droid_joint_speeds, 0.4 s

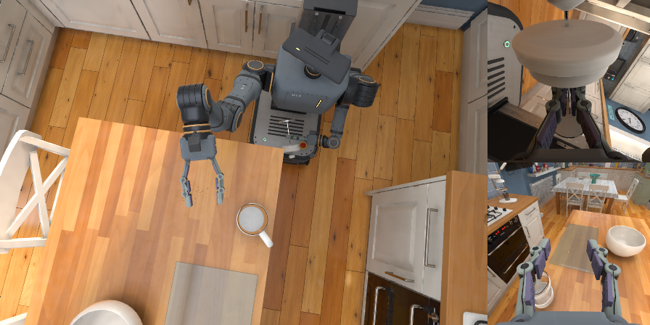R joints 120 12 52 23 -99 -9, 594 -269 1337, 93 24 -26, 25 -97 0, 58. L joints -43 3 110 79 -85 -4, 168 5 464, -3 -97 -25, 32 -24 92, 4. Torso joints 390. Camera 625 -173 2062, -17 -3 -98, -16 99 0

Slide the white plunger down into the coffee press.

[0.00, 0.00, 0.00, 0.00, 0.00, 0.00, 0.45, 0.01, 0.00, 0.02, 0.00, 0.00, -0.09, 1.00, 0.000]
